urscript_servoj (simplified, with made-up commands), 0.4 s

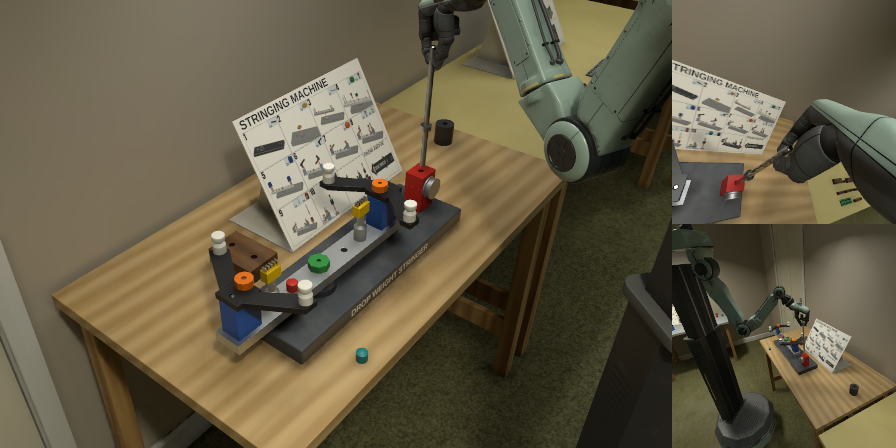R joints -16 14 122 -2 -96 2, 589 156 387, 5 1 -100, 98 21 5, 0, tips 20 44 148, 22 67 150, 8 54 76, -14 52 68. Torso joints 823. Base. Camera -588 579 895, 79 -16 -59, -19 -98 1
servoj([-0.2759, 0.2383, 2.1346, -0.0398, -1.6807, 0.0412])
rq_move(255)
set_thumb([0.020, 0.044, 0.148])
set_index([0.022, 0.067, 0.150])
set_middle([0.008, 0.054, 0.076])
set_ring([-0.014, 0.052, 0.068])
set_torso([0.823])
set_base([0.000, 0.000, 0.0000])

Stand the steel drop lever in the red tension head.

servoj([-0.2787, 0.2350, 2.1314, -0.0415, -1.6741, 0.0435])
set_thumb([0.024, 0.069, 0.138])
set_index([0.027, 0.042, 0.138])
set_middle([0.008, 0.053, 0.077])
set_base([0.000, 0.000, -0.0001])
